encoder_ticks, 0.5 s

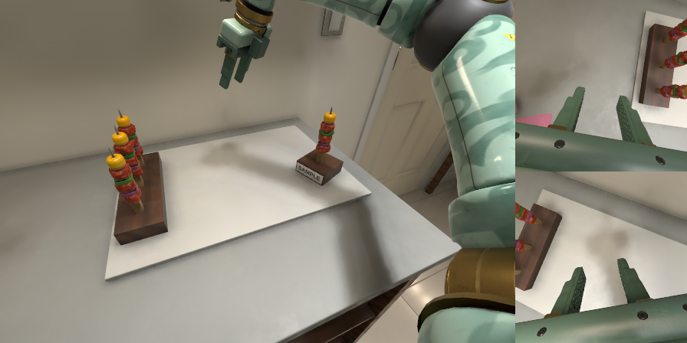R joints 141 47 -111 75 -98 92 -22, 645 -326 251, 40 15 -90, 34 -94 0, 44. L joints 107 30 -52 90 129 -141 -91, 601 165 263, 41 -14 -90, -31 -95 1, 44. Torso joints 216. Base. Head -37 39. Camera 190 -52 401, 62 -47 -62, -61 -80 0
3650,2585,780,2900,933,3099,1800,44,3261,2386,1461,3071,3519,446,1016,44,216,0,0,2048,1624,2487

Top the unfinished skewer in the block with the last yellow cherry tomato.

3646,2585,779,2900,933,3096,1801,44,3203,2488,1552,2976,3478,446,778,44,218,0,0,2048,1624,2487
